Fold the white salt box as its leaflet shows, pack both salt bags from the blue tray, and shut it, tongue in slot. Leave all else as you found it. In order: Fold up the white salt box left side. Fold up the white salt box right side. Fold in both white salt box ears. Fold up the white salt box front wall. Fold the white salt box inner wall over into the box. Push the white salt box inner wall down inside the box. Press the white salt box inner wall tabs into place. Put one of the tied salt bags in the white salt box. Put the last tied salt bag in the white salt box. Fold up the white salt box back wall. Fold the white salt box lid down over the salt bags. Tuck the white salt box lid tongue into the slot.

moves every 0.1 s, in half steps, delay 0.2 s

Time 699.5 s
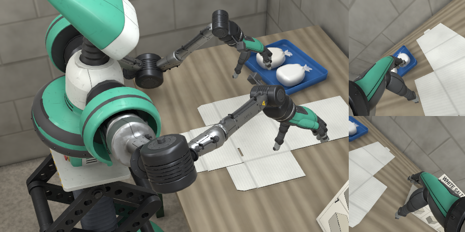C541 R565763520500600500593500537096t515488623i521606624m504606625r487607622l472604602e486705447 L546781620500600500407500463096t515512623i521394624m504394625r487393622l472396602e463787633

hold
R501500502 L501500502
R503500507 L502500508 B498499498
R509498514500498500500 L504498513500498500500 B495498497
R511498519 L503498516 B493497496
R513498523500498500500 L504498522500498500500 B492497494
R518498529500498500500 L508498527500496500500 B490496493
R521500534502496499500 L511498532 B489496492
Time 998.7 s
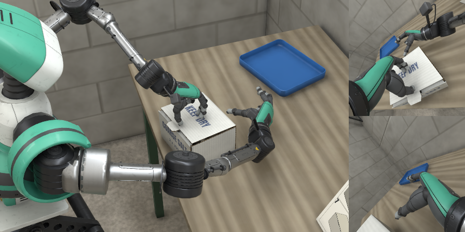C541 R538787589447522582581485557096t515488623i524606624m506606625r490541566l479539559e492749481 L496780566501600500414501450050t515485624i524421625m506420626r490460566l478461560e419712617

R489498487490508503500 L497484499485500525500
R488498488488508503500 L499482498483500526500
R488498488488508503500 L498484496485500525500t500501500
R488500488492506502500 L490486494491500518500e502498495
R489498492494504501500 L484488490495502509500e498490496
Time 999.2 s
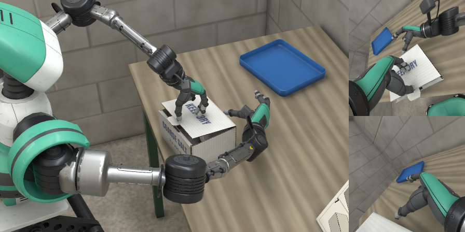C541 R536787586452528583585492552096t515488623i524606624m506606625r490541566l479539559e492745474 L495776565481598488416478451049t515485625i524421625m506420626r490460566l478461560e420714617

R493498495 L481490487500502500500
R496498497498500501500 L478492486504500494500m500501499
L484494490
L489496496501500497500
Rt501498499 L495498498501500497500
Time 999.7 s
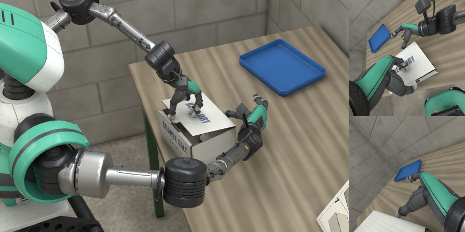C541 R534787585454531583586495550096t514489623i524606624m506606625r490541566l479539559e492743469 L490774562478597487416475452050t515486625i524421625m506421625r490460566l478461560e419712617

hold
Rt502497499
hold
Rt501496499 Lm500499501
Rt501496499
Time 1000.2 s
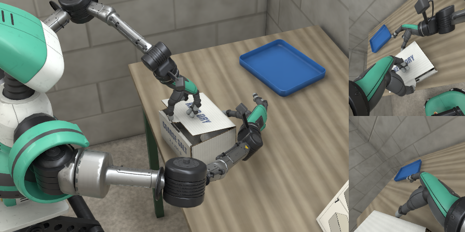C541 R534788585454531583586495550096t515489623i524606624m506606625r490541566l479539559e492743469 L490773562479597487416476451050t515486625i524421625m506421625r490460566l478461560e419711617

hold
Rt501496499 L496502500504500494500
L492506497507502488500
Rt501496499 L489508496511502481500
L489510496515500475500
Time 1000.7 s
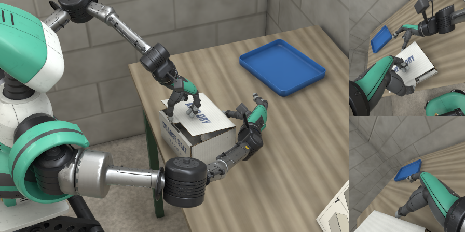C541 R534788585453531583586495550096t515488623i524606624m506606625r490541566l479539559e492743469 L489774562482598489415479451050t515486625i524421625m506421625r490460566l478461560e419711617

L492510497516500473500
Rt501496499 L492508497516500473500t499500499e497480490
L495508498515500475500
L499506498512500479500
L504508503508500485500
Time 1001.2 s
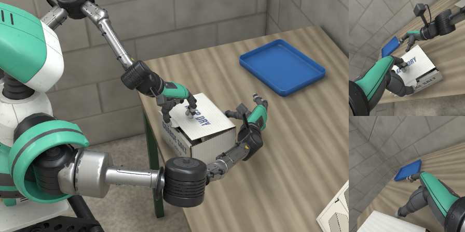C541 R534787585453531583586495550096t515488623i524606624m506606625r490541566l479539559e492743469 L488776562506600503413506451051t515486624i524421625m506420626r490460566l478461560e417707617

L510508506506500488500
Rt500495498 L513506509505500493500
L516506510503500496500t500495500
Rt501492497 L517504512t500492500
Rt501490497 L518502514500500500500t500489500
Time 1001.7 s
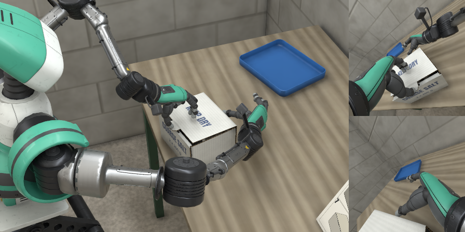C541 R534787585454531583586495550096t515492624i524606624m506606625r490541566l479539559e492743469 L491778563517598510415519452057t515492624i524421625m506420626r490460566l478461560e418707615

Rt501487496 L516500510499500503500t501487500
Rt501485495 L512498507t500484500
Rt501482494 L504496505500500500500t501481499
Rt502480493 L498496501500500500500t501478499
Rt502479493 L492496497t501476499
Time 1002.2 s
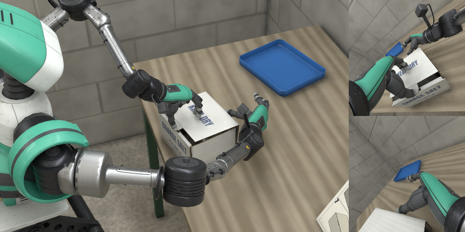C541 R535787585454531583586495550095t515496625i524606624m506606625r490541566l479539559e492742469 L494779564515599509414517452061t514497624i524421625m506420626r490460566l478461560e419708615

Rt502479492 L489494496t502476498
Rt501485494 L488496494500500500500t501485498e496490497
Rt500493497 L490498494t501496499
Rt500498499 Lt500501500
Rt500499500 Lt500506501
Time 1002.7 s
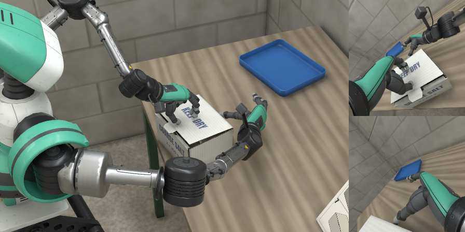C541 R534788585453531583586495550096t516477619i524606624m506606625r490541566l479539559e492743469 L491778563515599508414517451036t516471622i524421625m506420626r490460566l478461560e418707615

Rt500501500 Lt499508502
Rt499503501 Lt499510502
Rt499502501 Lt499510501
Rt499503501 Lt500509500
Rt499504501 Lt500507500
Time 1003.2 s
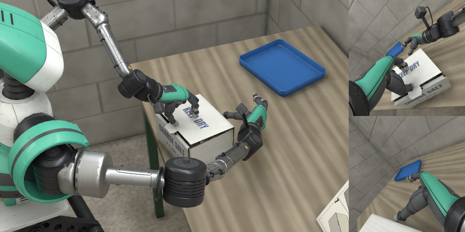C541 R534787585453531583586495550096t516481620i524606624m506606625r490541566l479539559e492743469 L491778563515599508414517451044t515479624i524421625m506420626r490460566l478461560e418707615

Rt499504501 Lt500505500
hold
Rt500502501
hold
hold
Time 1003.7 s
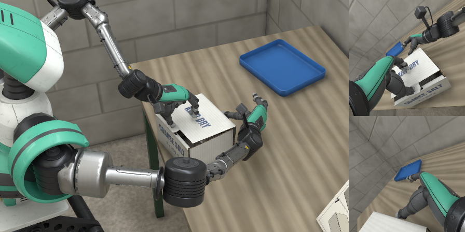C541 R534787585453531583586495550096t514487622i524606624m506606625r490541566l479539559e492743469 L491778563515599508414517451052t515488624i524421625m506420626r490460566l478461560e418707615

Lt500500501
Lt500499501
hold
Lt501498500
hold
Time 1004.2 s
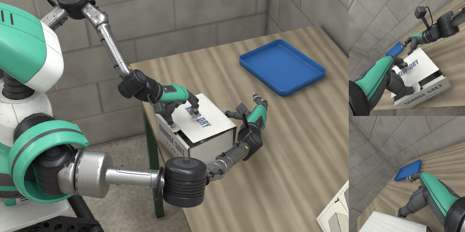C541 R534787585453531583586495550096t515489623i524606624m506606625r490541566l479539559e492743469 L491778563515599508414517451052t515488625i524421625m506420626r490460566l478461560e418707615

Rt501499500
hold
R501500502502498499500t501498499 L500500500498500501500t500499499
L503500501499500503500
R504500503505496497500 L503502501497500504500t500499499
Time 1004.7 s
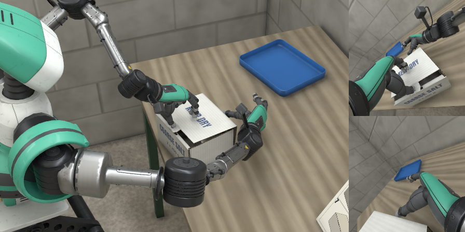C541 R534787585453530583586495550096t515489623i524606624m506606625r490541566l479539559e492743469 L491778563515599508414517451051t515486625i524421625m506420626r490460566l478461560e418707615

R504500503508494498500 L504502500498498505500
R504500503508494498500 L504502500496498506500t500499500
R504500503508494498500 L504502500496498506500
R506500504510494497500 L503502501496498506500
R506500504510494497500t499500500 L503504501496498506500
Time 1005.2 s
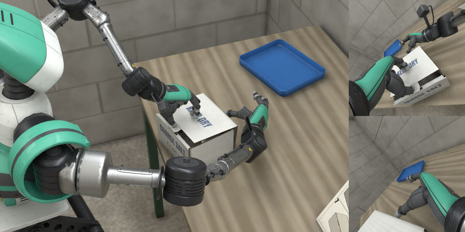C541 R535788586450526582584490554096t516488623i524606624m506606625r490541566l479539559e492745472 L492779563510599505414511450050t515485624i524421625m506420626r490460566l478461560e419708615

R504500503505494497500
R503500501504496498500 L502502499499500503500t500501501
L499500498
L499500498498500501500
hold
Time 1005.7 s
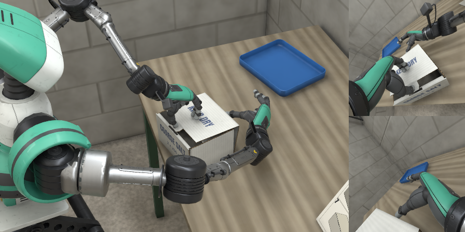C541 R536788586446523581580485557096t515488623i524606624m506606625r490541566l479539559e492748476 L492780563505600503414506449050t515485624i524421625m506420626r490460566l478461560e419709615

hold
hold
hold
hold
Lt500500499
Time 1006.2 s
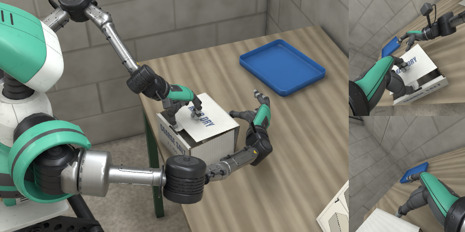C541 R536788586446522581581485557096t515488623i524606624m506606625r490541566l479539559e492748476 L492780563505600503414506449050t515486625i524421625m506420626r490460566l478461560e419709615

R501500502502500499500 L501500502499500503500
R504502503 L503500501496500506500
R505502502502500499500 L504502500495502509500
R507500501502500499500 L504504500495502509500
R505498502502500499500 L503504501496500506500
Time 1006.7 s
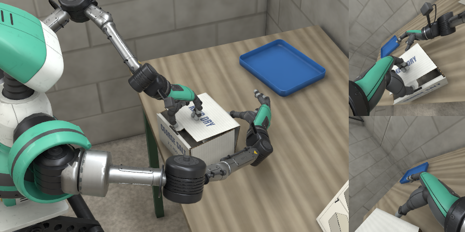C541 R536788587446522582581484557096t515488623i524606624m506606625r490541566l479539559e492749477 L492780563502600501414502449050t515486624i524421625m506421626r490460566l478461560e419709615

R503500501502500499500 L504504500
L504504500
R502500499 L502504499501500497500
L500504500502500495500
R500498500 L498504501504500494500
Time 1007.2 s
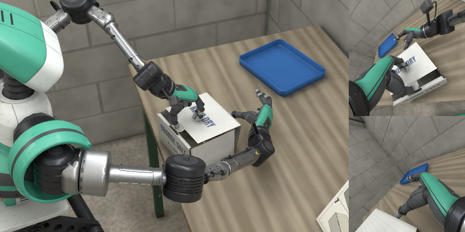C541 R538788587447521582580483557096t515488623i524606624m506606625r490541566l479539559e492750479 L494781563499600499414498449050t515486624i524421625m506421625r490460566l478461560e420711615

L497506499505500491500
L497506499505500491500
L496506502504500494500t500500501
hold
L498508501502500499500
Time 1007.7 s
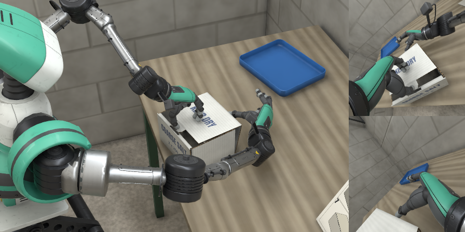C541 R538788587447521582580483557096t515488623i524606624m506606625r490541566l479539559e492750479 L493781563506600502414506449050t515485624i524421625m506420626r490460566l478461560e420710615

hold
hold
hold
hold
hold
